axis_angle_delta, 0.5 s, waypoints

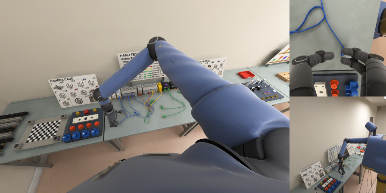R 538 165 57, 1 0 -100, -99 10 -1, 18, tips 0 -21 159, 15 20 160, -15 19 160. Base. Head -12 52. Camera 131 -18 877, 60 -13 -79, -21 -98 0

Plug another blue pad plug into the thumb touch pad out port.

position: -1.9 0.3 -3.1; rotation: 0.01 -0.01 1.00 6.3; gripper: 1.7; thumb: 0.0 0.0 0.0; index: 0.0 0.0 0.0; middle: 0.0 0.0 0.0
